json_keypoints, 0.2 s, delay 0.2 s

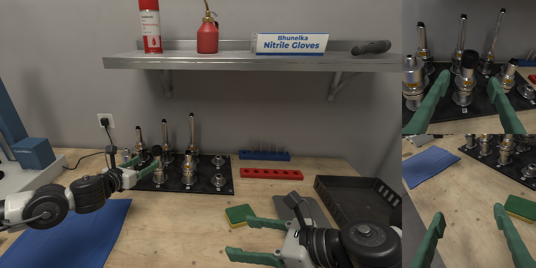R 506 -76 1051, 45 69 -57, 84 -55 0, 90. L 771 255 1063, 93 -25 -27, -26 -97 0, 70. Camera 204 7 1490, 88 6 -46, 7 -100 0
{"right": {"points": [452.0, -158.8, 1119.1, 459.6, -46.0, 1050.8, 552.0, -106.3, 1050.6]}, "left": {"points": [659.9, 285.0, 1095.7, 759.9, 211.9, 1062.9, 782.9, 298.7, 1062.6]}}

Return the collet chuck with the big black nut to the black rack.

{"right": {"points": [452.2, -158.8, 1118.9, 459.9, -46.1, 1050.5, 552.2, -106.4, 1050.4]}, "left": {"points": [619.5, 297.2, 1160.4, 709.8, 225.6, 1104.2, 733.5, 312.3, 1103.7]}}
